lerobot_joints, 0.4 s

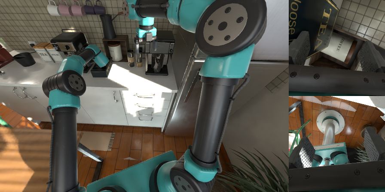R joints -18 23 80 -19 84 21, 606 -234 322, 0 0 -100, 0 -100 0, 94. L joints -14 63 43 102 -26 -25, 950 49 137, 92 9 -39, 39 3 92, 93. Camera 44 -26 589, 63 -22 -75, -33 -94 0
{"right_j1.pos": -17.8, "right_j2.pos": 22.7, "right_j3.pos": 80.3, "right_j4.pos": -19.2, "right_j5.pos": 83.7, "right_j6.pos": 21.1, "right_grip.pos": 100, "left_j1.pos": -14.0, "left_j2.pos": 63.3, "left_j3.pos": 42.7, "left_j4.pos": 102.2, "left_j5.pos": -26.2, "left_j6.pos": -25.1, "left_grip.pos": 99}

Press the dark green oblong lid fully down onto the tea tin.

{"right_j1.pos": -17.8, "right_j2.pos": 22.7, "right_j3.pos": 80.3, "right_j4.pos": -19.2, "right_j5.pos": 83.7, "right_j6.pos": 21.1, "right_grip.pos": 100, "left_j1.pos": -13.1, "left_j2.pos": 64.8, "left_j3.pos": 39.3, "left_j4.pos": 106.1, "left_j5.pos": -25.8, "left_j6.pos": -29.9, "left_grip.pos": 100}
